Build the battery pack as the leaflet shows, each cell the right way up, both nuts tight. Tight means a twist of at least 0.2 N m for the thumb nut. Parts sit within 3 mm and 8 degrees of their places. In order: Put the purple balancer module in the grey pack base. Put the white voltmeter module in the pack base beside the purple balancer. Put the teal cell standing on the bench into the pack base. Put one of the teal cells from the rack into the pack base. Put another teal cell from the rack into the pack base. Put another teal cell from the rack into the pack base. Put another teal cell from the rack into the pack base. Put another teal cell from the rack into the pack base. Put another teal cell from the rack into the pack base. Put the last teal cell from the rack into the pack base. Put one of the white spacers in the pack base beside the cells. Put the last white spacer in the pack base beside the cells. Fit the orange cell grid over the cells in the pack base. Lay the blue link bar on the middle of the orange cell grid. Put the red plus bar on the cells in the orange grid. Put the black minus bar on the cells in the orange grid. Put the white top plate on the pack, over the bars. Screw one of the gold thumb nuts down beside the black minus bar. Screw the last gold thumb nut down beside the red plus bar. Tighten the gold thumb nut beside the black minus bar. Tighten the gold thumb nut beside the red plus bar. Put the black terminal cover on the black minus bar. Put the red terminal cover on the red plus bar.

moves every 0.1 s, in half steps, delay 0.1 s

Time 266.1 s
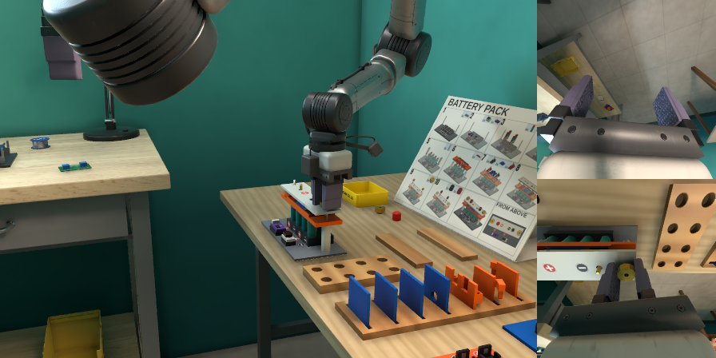C516 R531586504500600492534492406025e574515567 L443516428501600504478504402094e474500360

R502500498500620500500
R502500498500618500500
R500500498500618500500
R500500498500618500500
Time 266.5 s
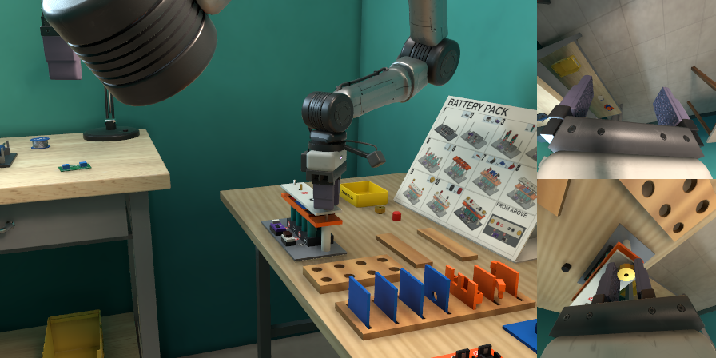C516 R527586501493600495450492414025e586519557 L443516428501600504478504402094e474500360

R501500496500618500500e557518419
R501500496500620500500
R501500496500620500500
R500500498500618500500e542512392
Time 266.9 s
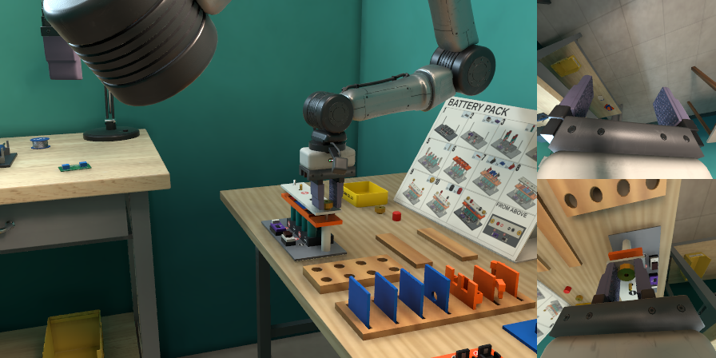C516 R522586502492600502402492483025e598523540 L443516428501600504478504403094e474500360

R500500498500618500500
R500500498500618500500e526504377
R500500498500618500500
R500500498500618500514e504494368
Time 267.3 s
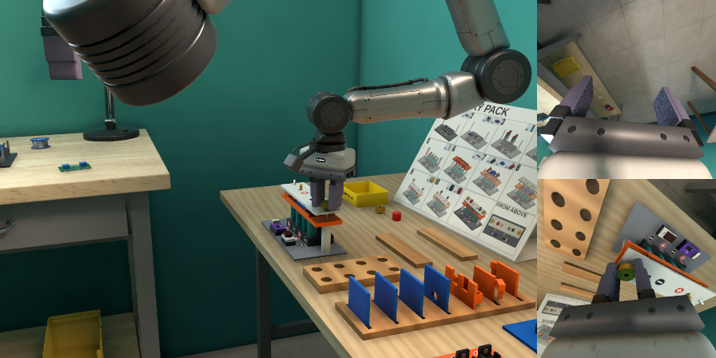C516 R520586506496600508423492564025e605525516 L443516428501600504478504402094e474500360

R500500498500620500508
R500500498500612500500e481488378
R500500498500570500500
R500500500500526500500
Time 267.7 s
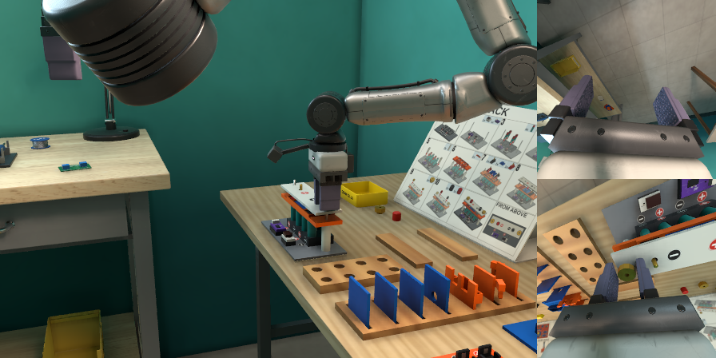C516 R521586509502600508487492599030e604523489 L443516428501600504478504402094e474500360

hold
hold
hold
hold
hold
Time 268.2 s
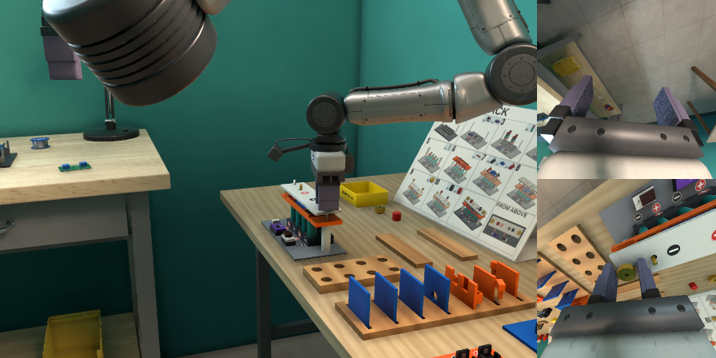C516 R522586510503600508498492600033e603523486 L443516428501600504478504402094e474500360

R500498498500452500500e510504534
R500498498500404500500e517508569
R502500502500382500500
R500500502500382500500
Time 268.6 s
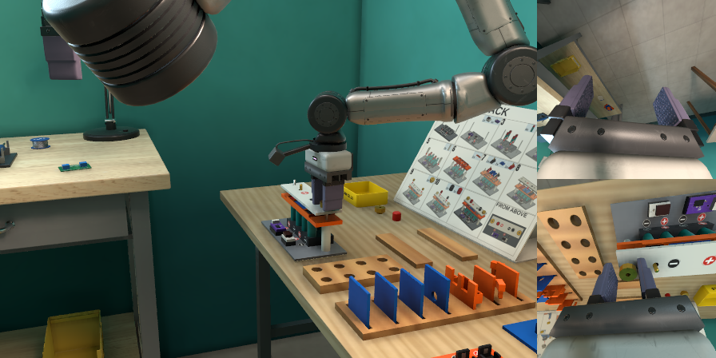C516 R521586507500600509455492589033e605523493 L443516428501600504478504402094e474500360

R500500500500382500500e500506633
R500500500498382500500
R500500502498382500500
R500500500498382500500e466492622
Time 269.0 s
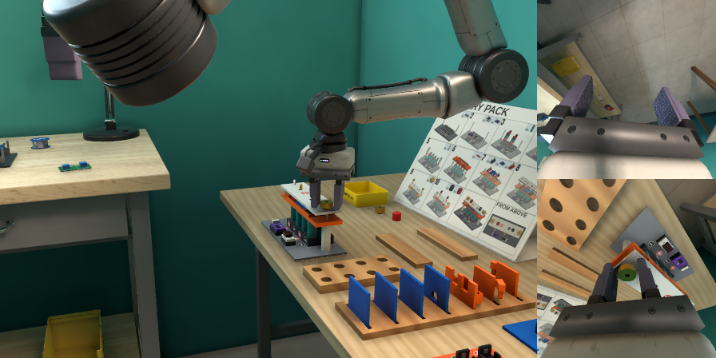C516 R521586503493600505403492522033e605525519 L443516428501600504478504402094e474500360

R500500500498384500500
R500500502500384500500
R500500500500384500500
R500502500498382500500e440480588
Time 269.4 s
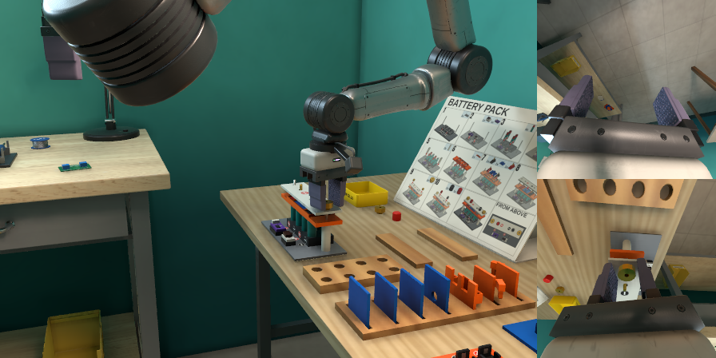C516 R525586500492600499420493441033e597523542 L443516428501600504478504402094e474500360

R500502500498382500500
R498500502500382500500
R500500498500382498500
R500500500500382498500
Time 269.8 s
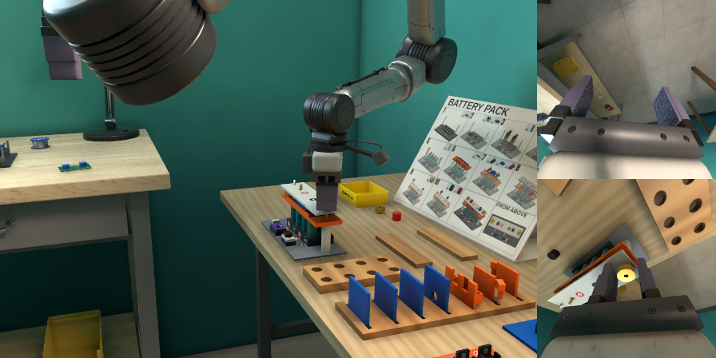C516 R530586502496600493495493400033e585518559 L443516428501600504478504402094e474500360

R500500500498384500500
R498500500498384500500
R498500500500382500500
R498500500500384500500
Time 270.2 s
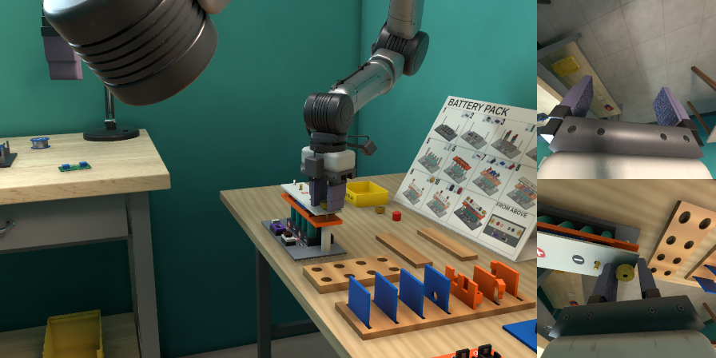C516 R531586506503600492573493432033e572514568 L443516428501600504478504402094e474500360

R500498500500382500500e439478529
R502498500500382500500
R500500500500384500500
R500500500500382498486
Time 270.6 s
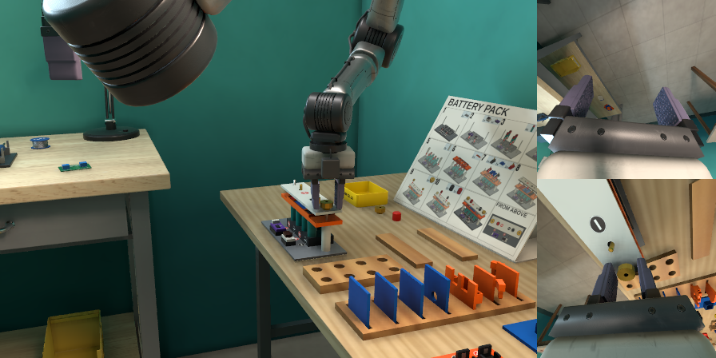C516 R529586510507600498599493511033e560510574 L443516428501600504478504402094e474500360

R500500500500382498500
R500500502500398500500
R500500500500480500500
R500500498500566500500
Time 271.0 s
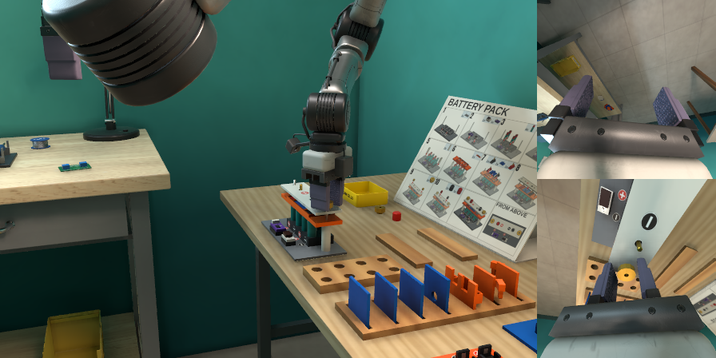C516 R525586512507600504565492576029e549506576 L443516428501600504478504402094e474500360

R501500496500610500500
R501500496500620500500
R500500498498620500492
R500500498498620500500
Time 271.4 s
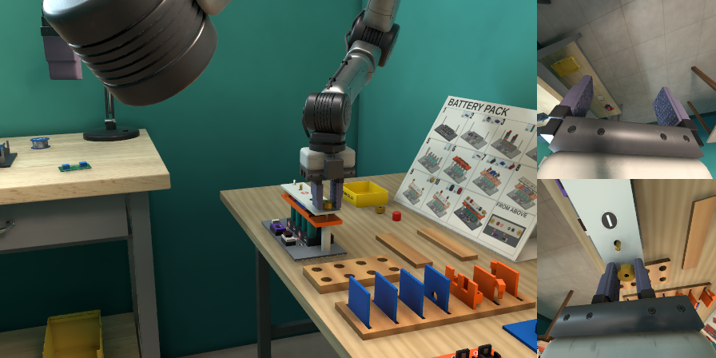C516 R529586510508600498599492509025e558509574 L443516428501600504478504403094e474500360

R500500498500620500500e551518477
R500500498500620500500
R500500498500620500500
R500498498500620500500
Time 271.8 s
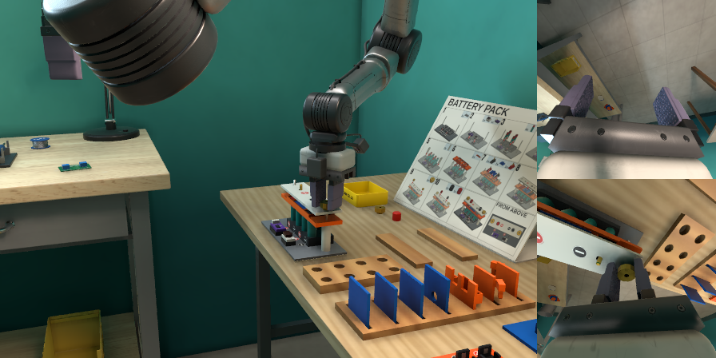C516 R531586506503600492571492430025e569513570 L443516428501600504478504402094e474500360

R500498498500620500500
R500498498500618500500
R500498498500620500500
R500500498500620500500e558520442
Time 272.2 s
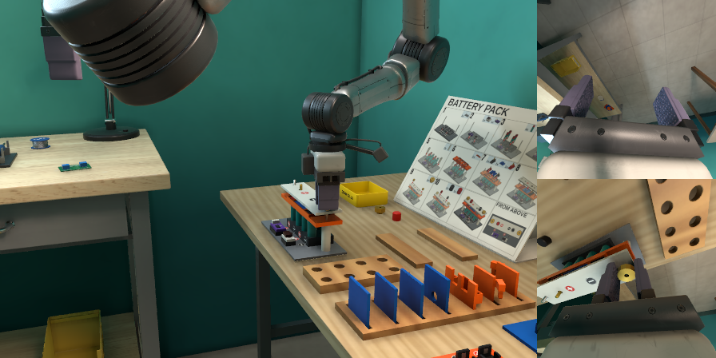C516 R529586502496600493492492401025e582517561 L443516428501600504478504402094e474500360

R500500498500620500500
R500500498500620500500
R500500498500620500500
R500500498500620500500e551516404
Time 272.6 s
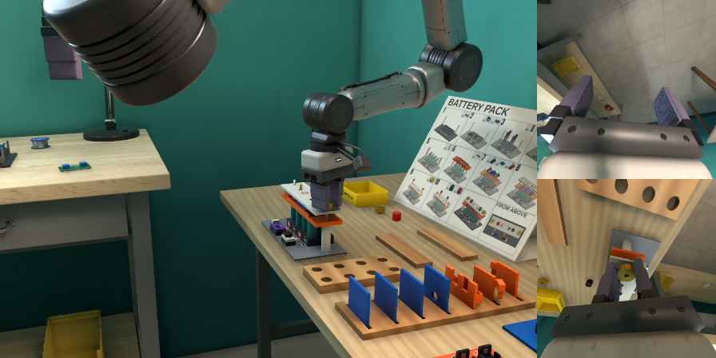C516 R525586500492600498419492442025e594522547 L443516428501600504478504402094e474500360

R500500500500620500500
R500500500500620500500
R500500500500620500500e528506377
R500500498500620500500
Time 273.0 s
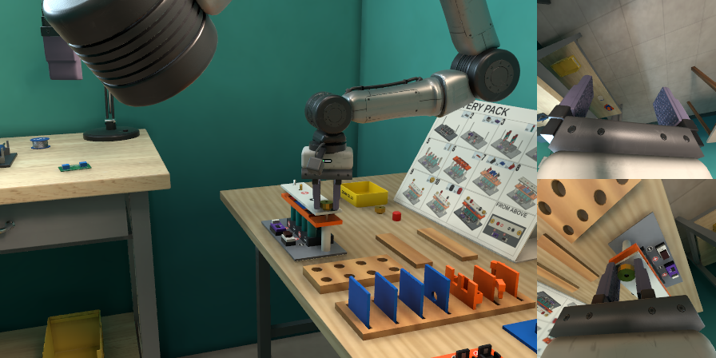C516 R521586503493600505403492525025e604525525 L443516428501600504478504402094e474500360

R500500498500620500500e507496369
R500500498500620500514
R500500498500618500508e483488370
R500500498500612498500e481490409
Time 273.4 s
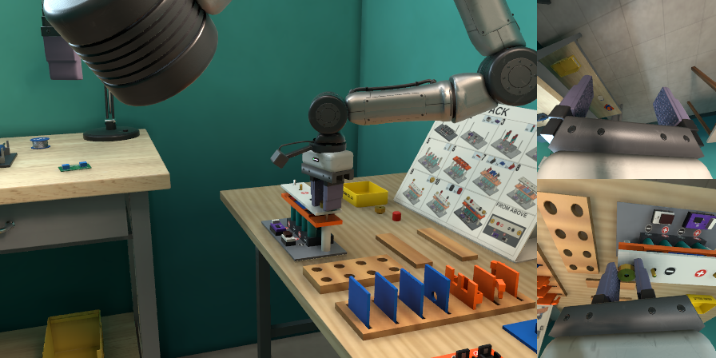C516 R520586508499600508457492590025e605524498 L443516428501600504478504402094e474500360

R500500498500572500500e489494461
R500500500500528500500
hold
hold
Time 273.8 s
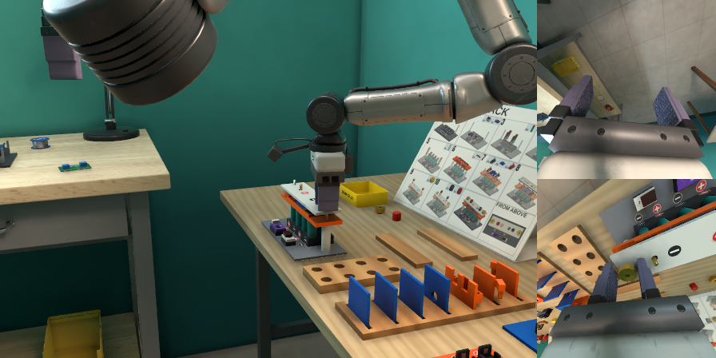C516 R522586510503600507498493600033e603523486 L443516428501600504478504402094e474500360

hold
hold
R500486500
R500472500500498500500
R505462507500488500500
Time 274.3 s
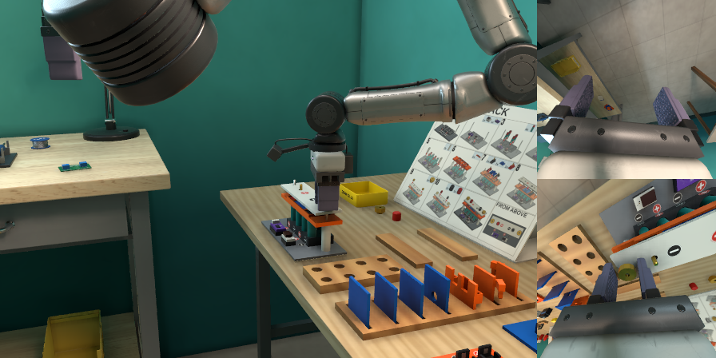C516 R522585510503600507498493600033e603522486 L443516428501600504478504402094e474500360

R511460516500476500507
R522470531500454500500e525498538
R528486542500436500500e532496565
R531502551500424500500e539494601
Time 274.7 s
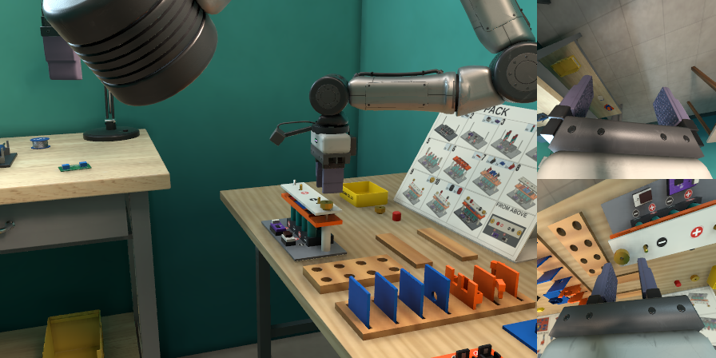C516 R523578511502600508485492599034e607522490 L443516428501600504478504402094e474500360

R532510553500420500500e539488622
R532516553500420500500e534482625
R531518549500422500500e527474623
R531516549500422500500e521466622
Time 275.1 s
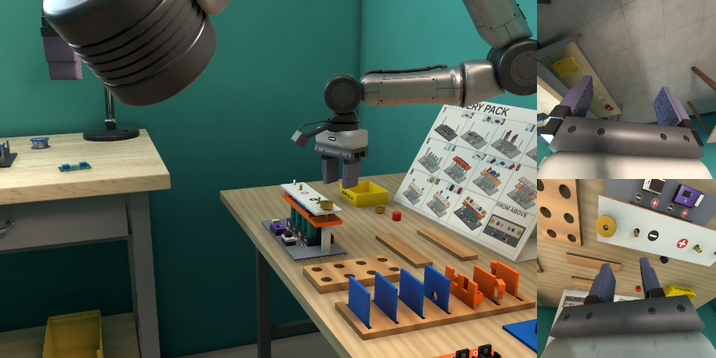C516 R529579520497600508429492570040e615519514 L443516428501600504478504403094e474500360

R533514551500420500500e515458621
R532514553500420500500e507454620
R530514553500420500500e500450616
R531514551498420500500e493446609
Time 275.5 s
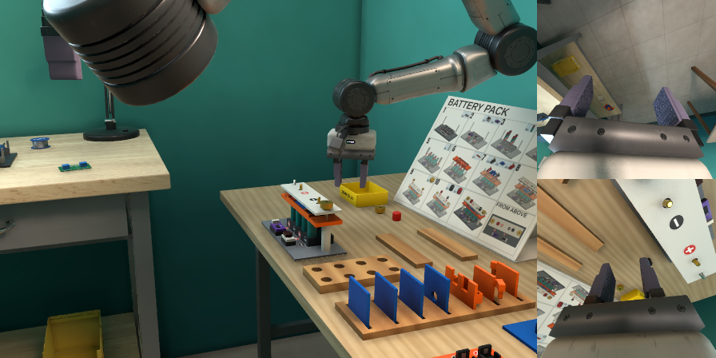C516 R537582528493600505402492519040e619511540 L443516428501600504478504402094e474500360

R531516549498422500500e486444601
R533518549500422500500e479442596
R533518551500420500500
R532516553500420500500
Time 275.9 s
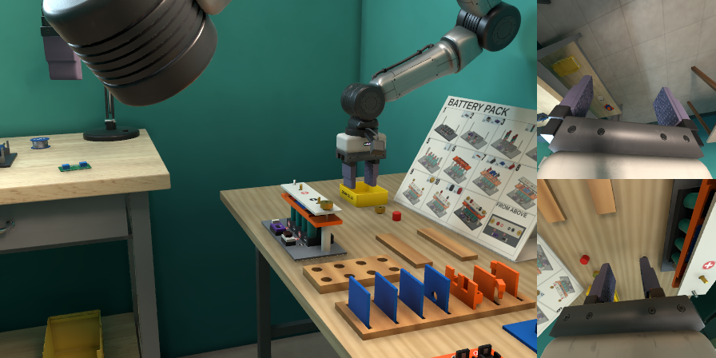C516 R546586536492600500408492461040e616499562 L443516428501600504478504402094e474500360

R532516553500420500500
R533518551500420500500
R533518551500420500500
R531516551500420500500
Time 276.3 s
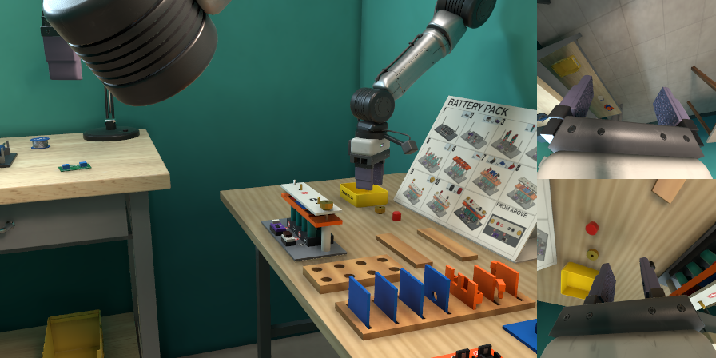C516 R556590547493600496446492416040e609487578 L443516428501600504478504402094e474500360

R531518551500420498500
R527524548500424500500
R524530543500432500500
R518534532500450500500
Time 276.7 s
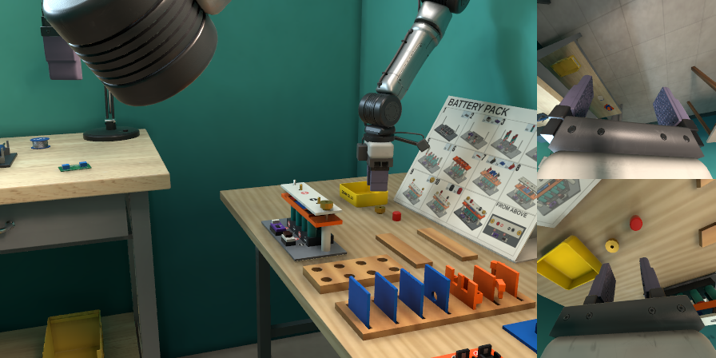C516 R565594559496600492501493400040e601480587 L443516428501600504478504402094e474500360

R510536520500468500500
R505530507500486500500
R502520500
R500512500
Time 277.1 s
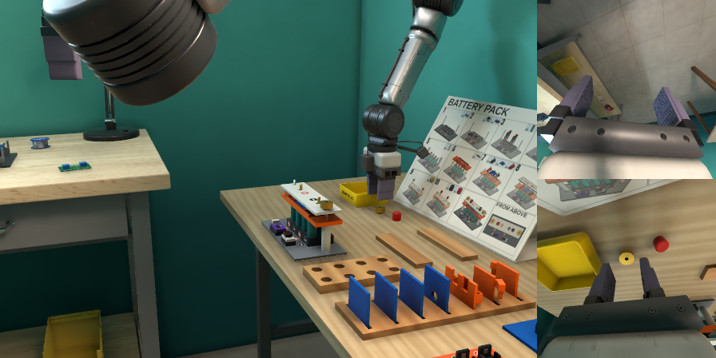C516 R569601566498600492528493404040e598483587 L443516428501600504478504402094e474500360

R500508500
R500504500
hold
hold
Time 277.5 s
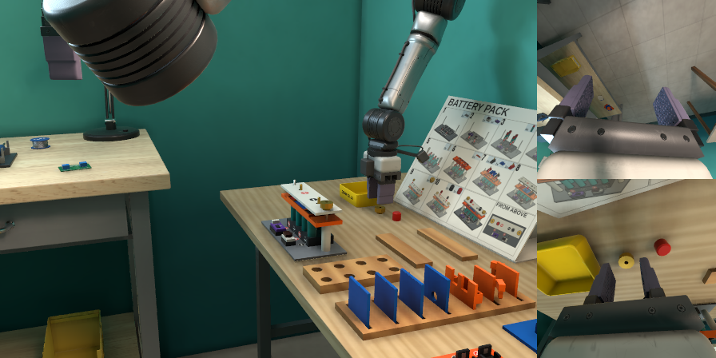C516 R569603565498600492527493404040e598485586 L443516428501600504478504402094e474500360

R502512500
R506522499
R504526499
R500522500500498500474
